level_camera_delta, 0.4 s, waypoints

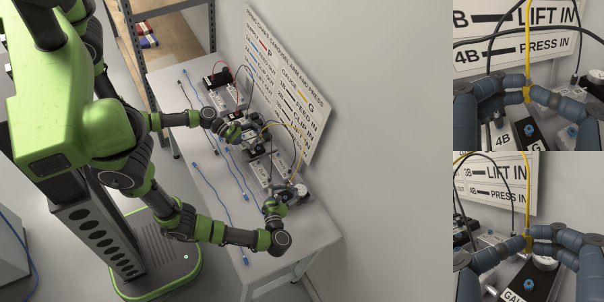R 241 1164 595, 54 6 84, 84 -9 -54, 4, tips 0 -11 129, 12 10 131, -12 11 131. L 149 1164 822, 99 14 2, 0 11 -99, 3, tips 0 9 126, 12 -11 131, -12 -11 131. Base. Camera 2105, 0 84 54, 100 0 0

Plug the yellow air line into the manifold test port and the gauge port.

R500543499504500499496t500508497i500490493m500486488 L500543500500500494497t500486491i500515491m500515491 B500500500
